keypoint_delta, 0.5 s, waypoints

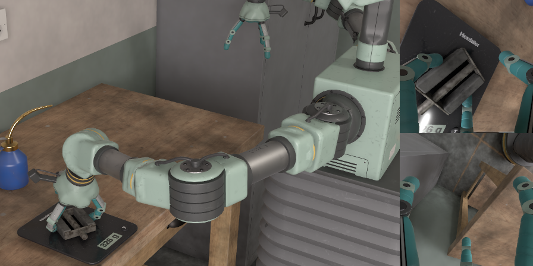R 195 658 2018, 0 100 0, -49 0 -87, 142, tips 0 -82 147, 71 41 147, -71 41 147. L -256 803 1237, -26 88 41, -47 -48 74, 90, tips 0 62 147, 43 -22 147, -43 -23 147. Camera 847, 2 43 90, 100 -4 0

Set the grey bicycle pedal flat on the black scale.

R500500500 L501464500488488520512513481t500508500i514490500m486490500
